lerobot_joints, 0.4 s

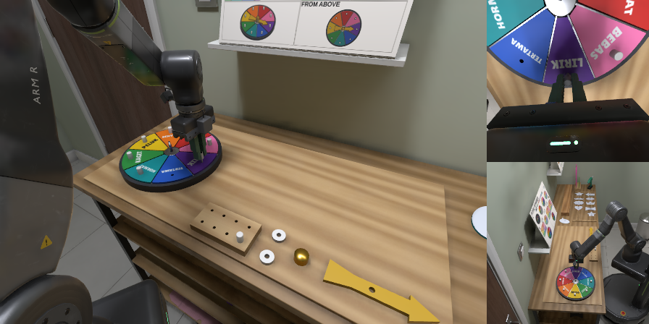R joints -62 41 90 0 49 -62, 341 397 65, 0 0 -100, 82 57 0, 12. Torso joints 405. Base. Camera 241 -153 444, 30 73 -61, 91 -41 -5
{"j1.pos": -62.4, "j2.pos": 40.8, "j3.pos": 90.3, "j4.pos": -0.1, "j5.pos": 49.1, "j6.pos": -62.3, "grip.pos": 11, "t1.pos": 405.0, "forward.pos": 0.0, "left.pos": 0.0, "turn_left.pos": 0.0}

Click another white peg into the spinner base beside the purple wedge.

{"j1.pos": -62.4, "j2.pos": 42.1, "j3.pos": 90.6, "j4.pos": -0.1, "j5.pos": 47.5, "j6.pos": -62.3, "grip.pos": 0, "t1.pos": 404.9, "forward.pos": 0.0, "left.pos": -0.1, "turn_left.pos": 0.0}
